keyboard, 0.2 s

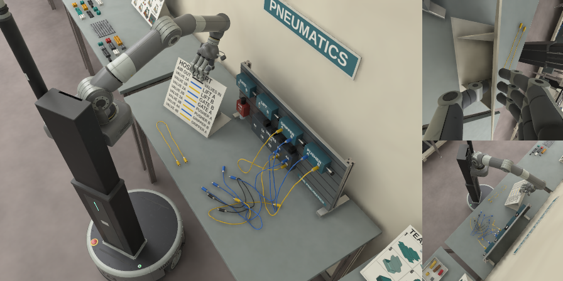R -81 1268 1522, -36 86 -36, -62 -50 -61, 16, tips 0 -19 174, 30 21 177, 0 19 177, -30 20 177. Base. Camera 1515, -2 76 64, 100 2 0

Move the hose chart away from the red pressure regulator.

> x5 thumb 0 4 0 index 0 -4 0 middle 0 -3 0 ring 0 -4 0
